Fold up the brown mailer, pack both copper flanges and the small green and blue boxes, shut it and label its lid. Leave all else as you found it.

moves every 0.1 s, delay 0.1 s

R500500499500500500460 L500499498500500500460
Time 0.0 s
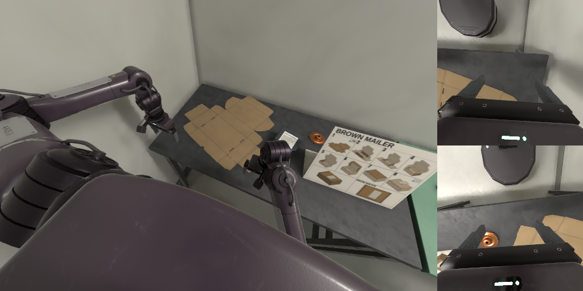C557 R540647309500600500410500543109e554624225 L435644358500600500410500543110e388558305 E527558

R504506509506503494460 L508499499500507500460
R509514526516507485460 L519499499500518500460e509514510
R513520537521509480500 L527500499500525500500e512508515
R517521537520502477500 L532500500501528500500e515503519
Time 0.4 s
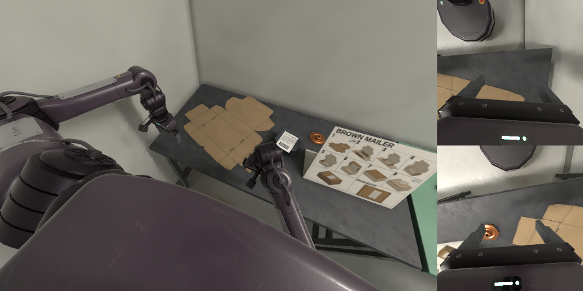C557 R543652319520596519415508552103e571622230 L442644358500600499422500563101e392561309 E527558

R520520535517493473460 L534500500500529500460e517502521
R523515529511484472460 L536500500500531500460e521503523
R524507521502473472460 L539499500500534500460e525502525
R522500512494466474460 L542499500500536500460e528500526
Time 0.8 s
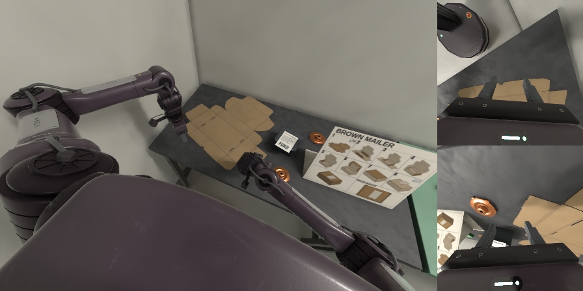C557 R551659332549576543413537533048e592606248 L458645359499600499461500592043e400562318 E527558

R519495503489463477460 L543499500501537500460e530500525
R517491498486461479466 L543499499501537499472e531495524
R515490495485461480500e526477497 L541500498500536500500e533489524
R513490493484461481500e524475497 L540501499500536500500e536483523
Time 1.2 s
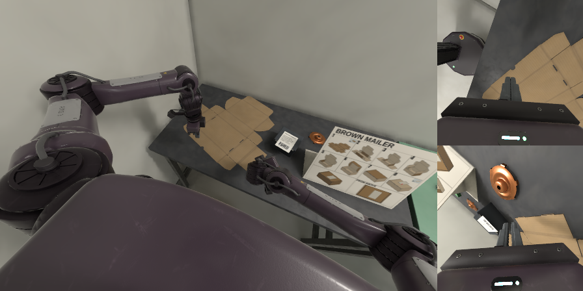C557 R559656333544569557429566474000e604594250 L476645360499600500517500599000e413559330 E527558

R511490492483461482500 L541502500500537500500e538479521
R509491490482461483500 L540502501500537500500e542478519
R508491488482461484500 L540501500500536500500e543485515
R507491487482461486500 L539501500500536499500e540492511
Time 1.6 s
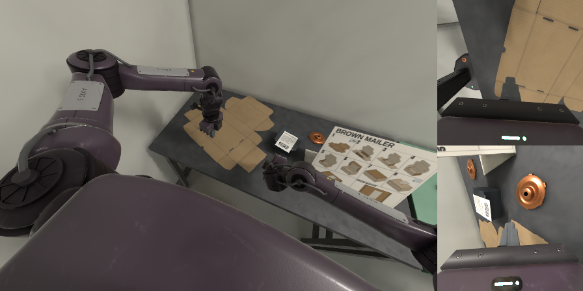C557 R563652329527575560480566427000e614581248 L494646361499600500568501574000e430551338 E527558

R507491486481461487500e516465499 L538502501500537499500
R506492484480460487500e513468500 L538503501501537500500
R505494483479460489500e509473501 L539502499501537500500
R503495482478461491500 L539501498500536499500
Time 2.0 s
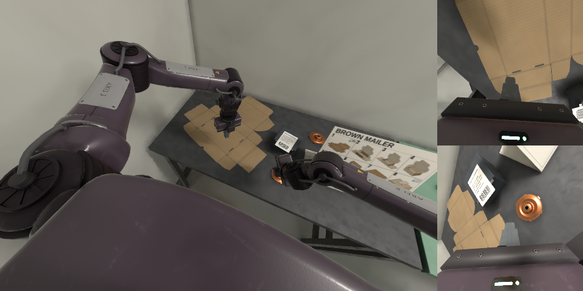C557 R566649322509588547541539418000e619567247 L512648362499600500597500525000e447549341 E527558

R502496482476462493500 L540501500500537499500
R501499483474463495500 L540503501500537500500
R499501483471464497500e484478537 L539504500500537500500
R499501486475472499500e481475538 L531504499500529499500
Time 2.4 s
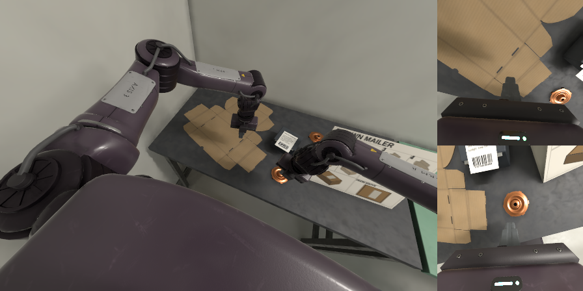C557 R567649314500599511585506447000e616559257 L530649363500600500595500469000e466549340 E527558

R499499494487487500500e487484523 L515501500501514499500
R498499498496497500500
R498499499
L498498498500500500500
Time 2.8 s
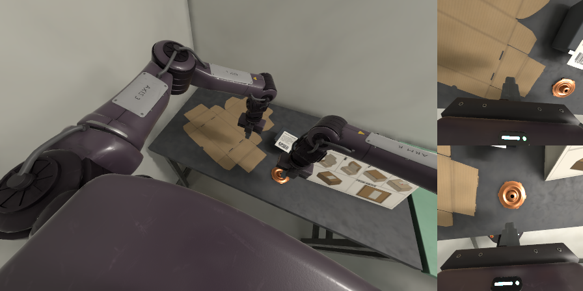C557 R567649313500600499590500457000e613554261 L534650363500600500590500457000e470548338 E527558

hold
L500500499
B501499502
B505497510
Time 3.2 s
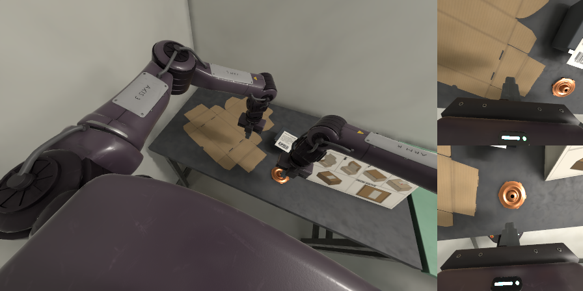C557 R567649313500600499590500457000e613555262 L534650363500600500590500457000e471549338 E527558

B510493522
B516489534
L500501501 B521485544
B525483554
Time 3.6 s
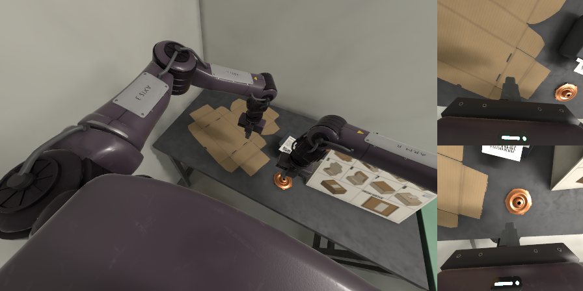C557 R568649314500600499590500457000e614555263 L534650364500600500590500457000e472549339 E527558

B529481562
B532479568
B534478572
B536477575
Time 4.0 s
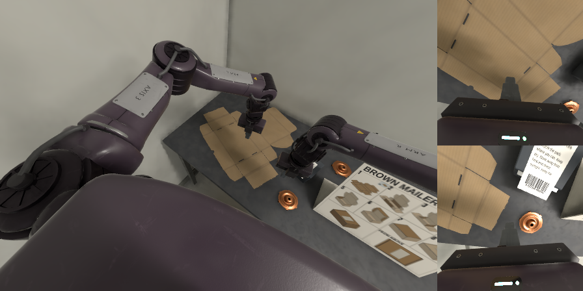C557 R567649313500600499590500457000e613555262 L534650363500600500590500457000e471549339 E527558

B536477576
B535478574
B533479570
B530480564
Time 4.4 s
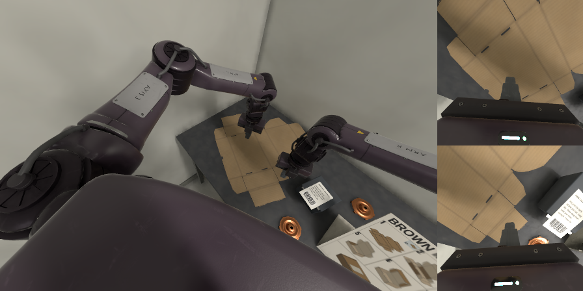C557 R567649313499600499590500457000e612555262 L534650363500600500590500457000e470549338 E527558

B527482557
B523485549
B518488539
B512491527
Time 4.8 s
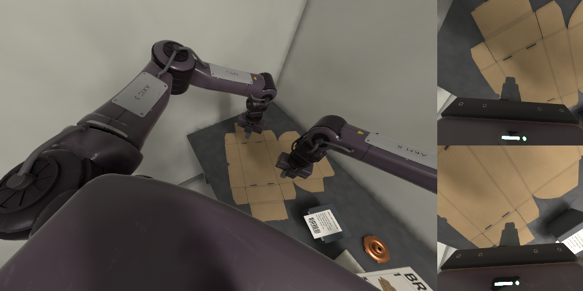C558 R567649313500600499590500457000e612555261 L534650363500600500590500457000e470548338 E527558

B507494515
hold
hold
hold
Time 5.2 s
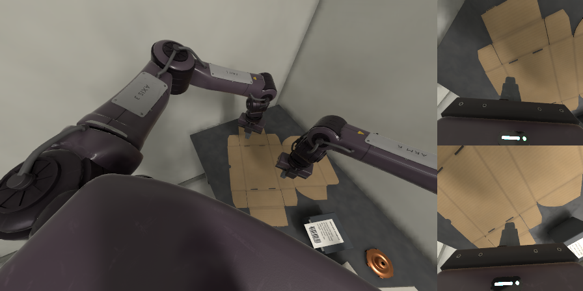C557 R567649313500600499590500457000e613555261 L534649363500600500590500457000e470548338 E527558

hold
hold
hold
hold
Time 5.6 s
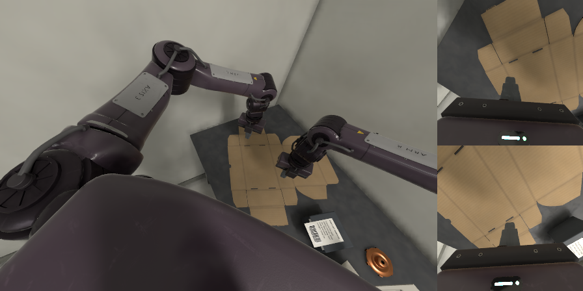C557 R567649313500600499590500457000e613555262 L534650363500600500590500457000e471549338 E527558

hold
E499500
E486497
E459492
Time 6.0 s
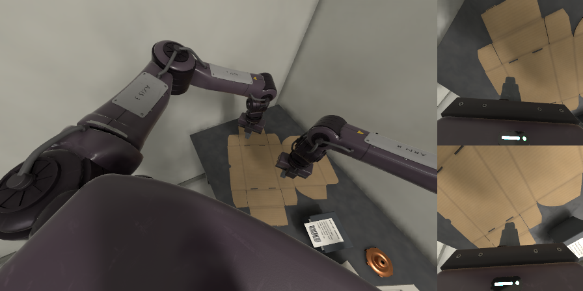C557 R566649314500600499591500458000e613555263 L532650364500600500591500458000e469549338 E526557

E429487
E411484
E414484
E438489
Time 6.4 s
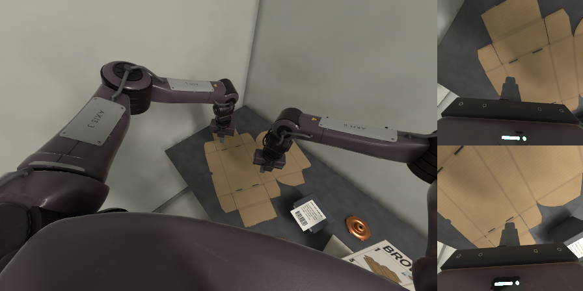C554 R538650330500600499600500490000e598555298 L489650366500600500600500490000e438549321 E507554

hold
hold
hold
hold
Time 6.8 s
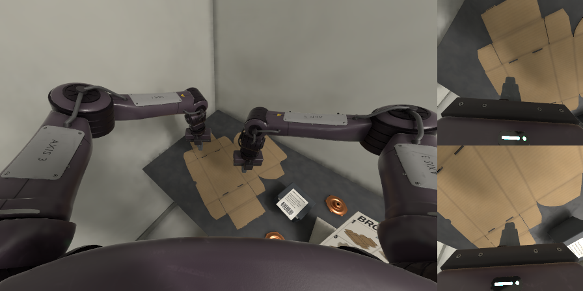C553 R527650334500600499600500502000e591556308 L475651364500600500600500502000e429550313 E500553

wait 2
R500511498500510500500 L500511498500510500500
R500523497500519500500 L501523497500519500500
R500528497501522500500 L501527497500522500500
R499528496501523500500 L501526498501523500500
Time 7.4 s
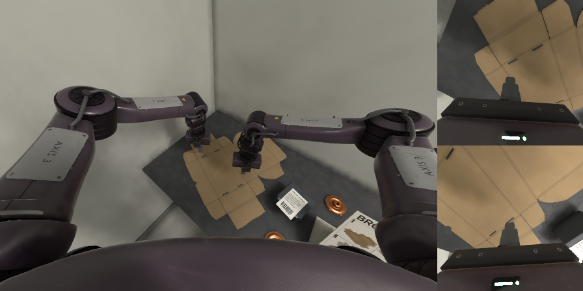C553 R527656333500600499599500483000e590561308 L475657363500600500599500483000e432553314 E500553

R499528496501522500500 L501526497501522500500
R499527497501520500500 L501525497500520499500
R500527498500514500500 L500526497500514499500
R499525498500507500500 L500526498501507500500
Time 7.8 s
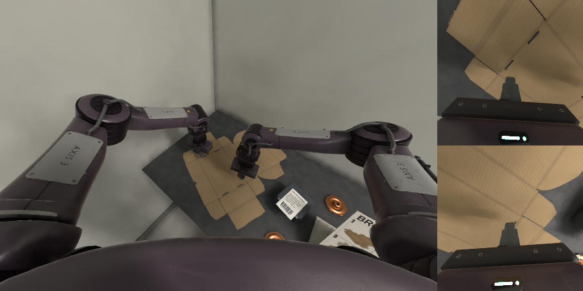C553 R527669332500600500588500453000e588569307 L476669363500600500588500453000e436559314 E500553

R499518498 L500520499
R499511499 L498512498e504516498
R497505503501495500500 L490504495500496500500
R493501508500491500500 L481501491500491500500
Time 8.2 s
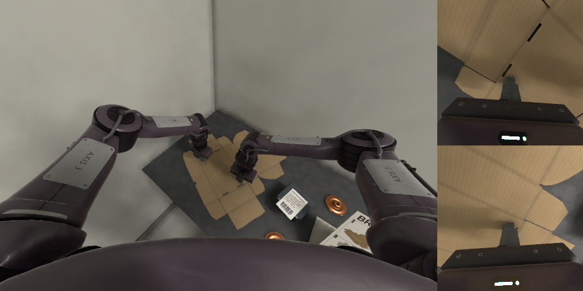C553 R526676332500600500587500451000e586572307 L475677363500600501587500451000e436564313 E500553

R489501514500487500500 L476501488500487500500
R487502518500484500500 L474501486500484500500
R492502520500482500500e481494509 L481501483500482500500
R499501520500482500500 L490501481500482500500
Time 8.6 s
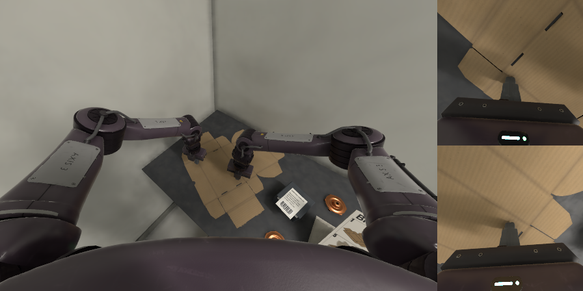C552 R522677339500600499595500470000e579571311 L466677358500600501595500470000e424563312 E500553

R503502521501482500500 L495501480500482500500
R504502520501482500500 L497502479499482500500
R504502518500481500500 L499502478499482500500
R502502520500481500500 L500502478499482500500
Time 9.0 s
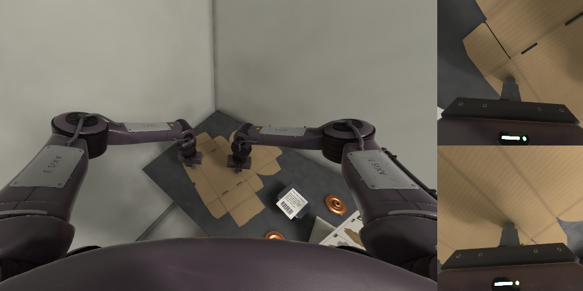C553 R523677348500600500600500498000e575568313 L464677349500600501600500498000e417565309 E500553

R500502519501482500500 L502502479500481500500
R500503518501482500500 L504502478500481500500
R504502517500482500500 L511502477499482500500
R506502517500482500500 L518502480499482500500
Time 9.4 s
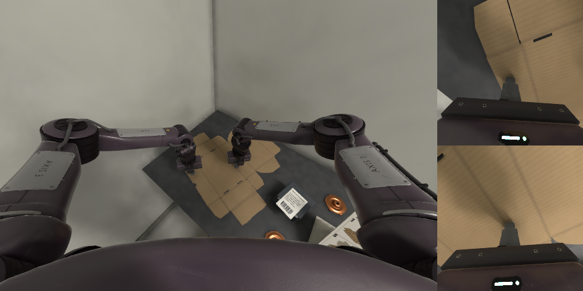C552 R523677356500600500596500526000e569566315 L465677341500600501596500527000e413568307 E500553

R506502515500482500500 L521501480500483500500
R506501512501484500500 L519501482500485500500
R504501508501488500500 L514501486500488500500
R502502506500492500500 L510500490500492500500
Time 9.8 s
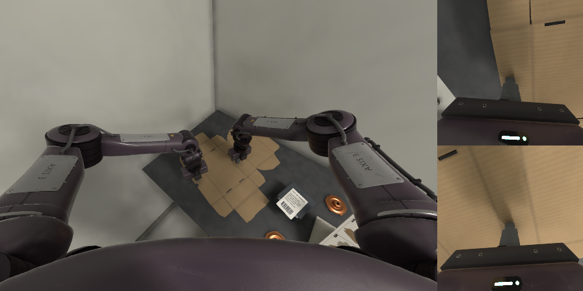C553 R525676362500600500587500550000e566565315 L473677333500600501587500549000e415571306 E500553

L506500494
R501501502
hold
hold
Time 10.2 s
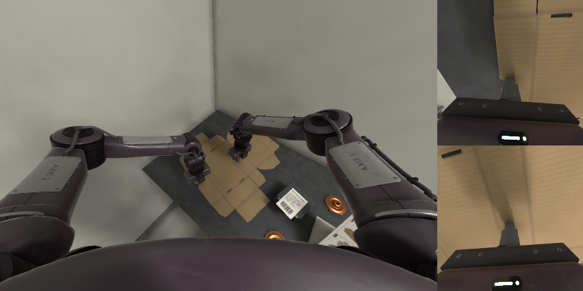C553 R525676363500600499584500554000e565565316 L474677331499600500584500554000e415572306 E500553

R504491495501506500500 L497490507500505500500
R509481488501513500500 L492481514500512500500
R515483477500522500500 L487483524500522500500e498480504
R520491466500530500500 L482491532500531500500e503483505
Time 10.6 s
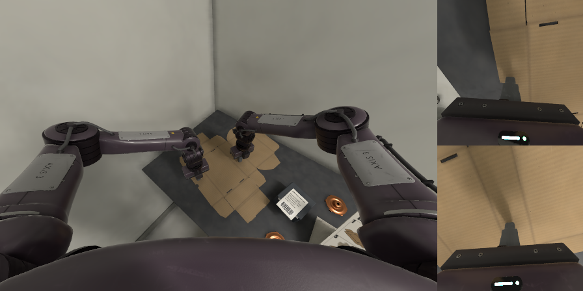C553 R529671358500600500593500537000e575562314 L471672336499600500593500537000e414566306 E500553

R523496463500534500500 L480496537501534499500e508485507
R524498465500535500500 L478498538500534500500e510488506
R525498466500535500500e534503483 L478496538500535500500e513491506
R525498466499534500500e532502481 L479495536500535500500e515491506
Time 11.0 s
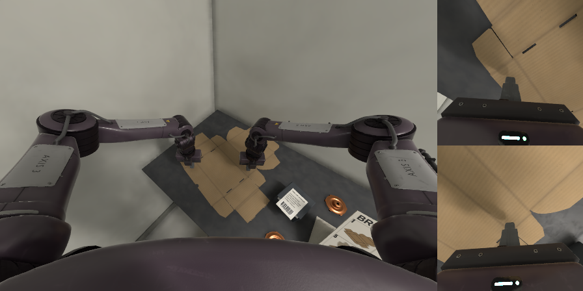C553 R540670343500600501599500485000e593563307 L461670353500600500599500485000e417560309 E500553

R525498465499535500500e531503478 L478495536501535500500e518492508
R524499464500535500500e530503476 L478496537501535500500e522495507
R523499465500534500500e528502475 L477497538500535500500e528504507
R521499468500532500500e523502477 L478498536500532500500e530515505
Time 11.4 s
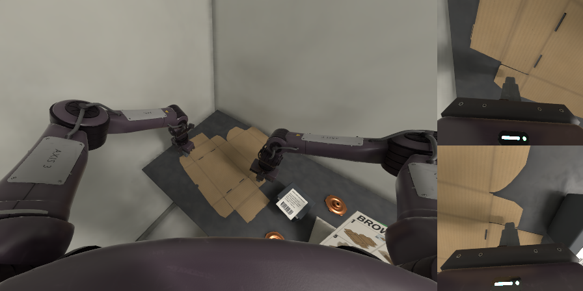C553 R551670328500600500577500436000e607564296 L451669370500600500577500436000e425558312 E500553

R513500480499520500500 L487499521501520500500
L495499505
hold
R498499499500500500500
